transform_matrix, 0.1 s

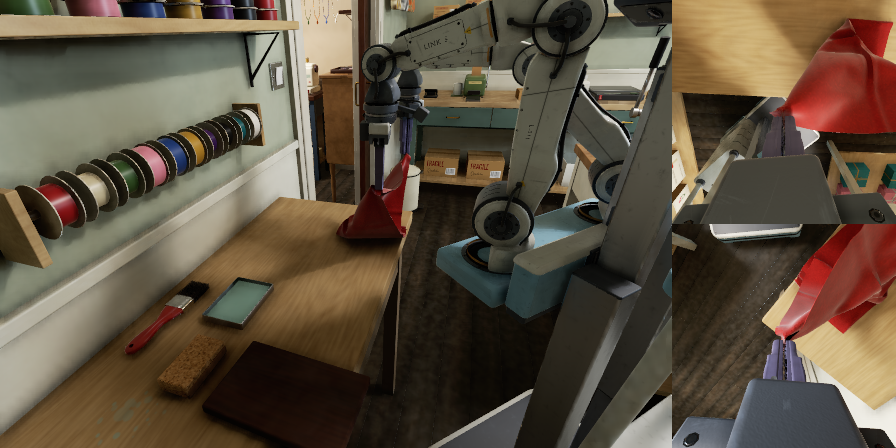R 684 136 227, 0 0 -100, 17 99 0, 2. L 478 349 238, 1 0 -100, 80 -60 0, 2. Camera -152 741 537, 80 -36 -48, -43 -90 -4
right matrix: -0.986 0.166 0.004 0.684 0.166 0.986 0.001 0.136 -0.004 0.002 -1.000 0.227; gripper: 0.002
left matrix: 0.600 0.800 0.008 0.478 0.800 -0.600 0.003 0.349 0.007 0.005 -1.000 0.238; gripper: 0.002

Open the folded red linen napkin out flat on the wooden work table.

right matrix: -0.999 0.035 0.004 0.671 0.035 0.999 0.002 0.120 -0.004 0.002 -1.000 0.284; gripper: 0.003
left matrix: 0.635 0.773 0.000 0.464 0.773 -0.635 0.000 0.343 -0.001 0.000 -1.000 0.290; gripper: 0.000
